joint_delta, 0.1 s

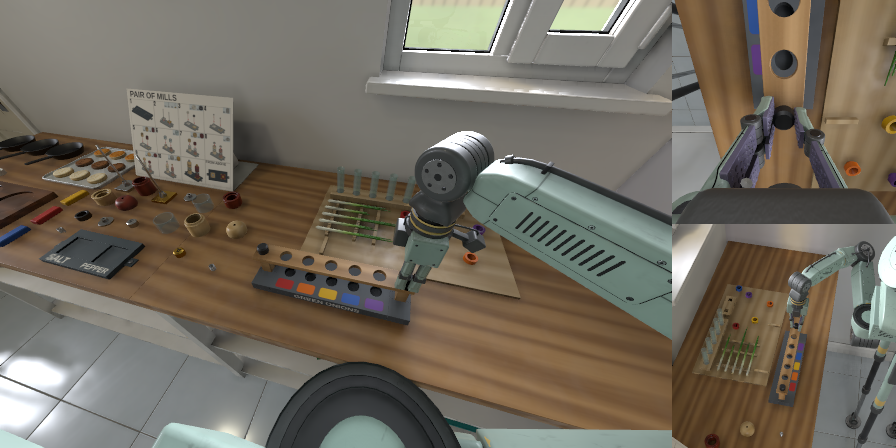R joints 85 106 -64 136 120 -95 -34, 511 -56 106, 0 0 -100, 100 0 0, 22. Torso joints 619. Base. Camera 235 20 501, 68 18 -71, 25 -97 0

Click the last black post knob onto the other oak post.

R499501500501499500501511 B500500500
